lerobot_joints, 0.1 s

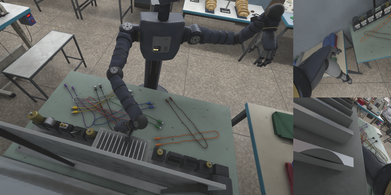R joints 79 16 -91 46 -123 107 -29, 657 -273 34, 17 -9 -98, -47 -88 0, 1, tips 19 35 106, 20 57 108, 7 45 63, -11 43 56, -22 42 51. L joints -6 83 62 107 91 -109 12, 354 497 376, 0 0 -100, -100 0 0, 96, tips 15 12 123, 21 -106 124, 4 -106 125, -13 -107 122, -28 -104 102. Torso joints 657. Base. Camera 954 -179 862, -57 8 -82, 6 100 5
{"right_j1.pos": 79.2, "right_j2.pos": 15.7, "right_j3.pos": -90.7, "right_j4.pos": 45.8, "right_j5.pos": -122.7, "right_j6.pos": 107.1, "right_j7.pos": -29.5, "right_grip.pos": 1, "right_thumb_x.pos": 18.9, "right_thumb_y.pos": 34.7, "right_thumb_z.pos": 105.9, "right_index_x.pos": 19.8, "right_index_y.pos": 56.9, "right_index_z.pos": 107.7, "right_middle_x.pos": 6.6, "right_middle_y.pos": 45.0, "right_middle_z.pos": 62.5, "right_ring_x.pos": -10.5, "right_ring_y.pos": 42.7, "right_ring_z.pos": 55.7, "right_little_x.pos": -22.3, "right_little_y.pos": 42.2, "right_little_z.pos": 50.9, "left_j1.pos": -6.3, "left_j2.pos": 83.3, "left_j3.pos": 61.6, "left_j4.pos": 107.5, "left_j5.pos": 90.8, "left_j6.pos": -108.7, "left_j7.pos": 12.2, "left_grip.pos": 100, "left_thumb_x.pos": 15.0, "left_thumb_y.pos": 12.0, "left_thumb_z.pos": 123.1, "left_index_x.pos": 21.1, "left_index_y.pos": -105.7, "left_index_z.pos": 124.2, "left_middle_x.pos": 4.0, "left_middle_y.pos": -106.2, "left_middle_z.pos": 125.3, "left_ring_x.pos": -12.6, "left_ring_y.pos": -106.9, "left_ring_z.pos": 121.5, "left_little_x.pos": -28.2, "left_little_y.pos": -104.4, "left_little_z.pos": 102.2, "t1.pos": 657.5, "forward.pos": 0.0, "left.pos": 0.0, "turn_left.pos": 0.0}

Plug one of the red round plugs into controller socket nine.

{"right_j1.pos": 79.3, "right_j2.pos": 14.9, "right_j3.pos": -90.6, "right_j4.pos": 43.8, "right_j5.pos": -122.3, "right_j6.pos": 107.1, "right_j7.pos": -31.1, "right_grip.pos": 0, "right_thumb_x.pos": 20.7, "right_thumb_y.pos": 43.3, "right_thumb_z.pos": 101.9, "right_index_x.pos": 20.1, "right_index_y.pos": 49.2, "right_index_z.pos": 103.6, "right_middle_x.pos": 6.7, "right_middle_y.pos": 44.2, "right_middle_z.pos": 63.2, "right_ring_x.pos": -10.8, "right_ring_y.pos": 42.6, "right_ring_z.pos": 55.7, "right_little_x.pos": -21.9, "right_little_y.pos": 42.3, "right_little_z.pos": 51.0, "left_j1.pos": -6.3, "left_j2.pos": 83.3, "left_j3.pos": 61.6, "left_j4.pos": 107.4, "left_j5.pos": 90.8, "left_j6.pos": -108.7, "left_j7.pos": 12.2, "left_grip.pos": 100, "left_thumb_x.pos": 15.0, "left_thumb_y.pos": 12.0, "left_thumb_z.pos": 123.1, "left_index_x.pos": 21.1, "left_index_y.pos": -105.7, "left_index_z.pos": 124.2, "left_middle_x.pos": 4.0, "left_middle_y.pos": -106.2, "left_middle_z.pos": 125.3, "left_ring_x.pos": -12.6, "left_ring_y.pos": -106.9, "left_ring_z.pos": 121.5, "left_little_x.pos": -28.2, "left_little_y.pos": -104.4, "left_little_z.pos": 102.2, "t1.pos": 657.5, "forward.pos": 0.0, "left.pos": 0.0, "turn_left.pos": 0.0}
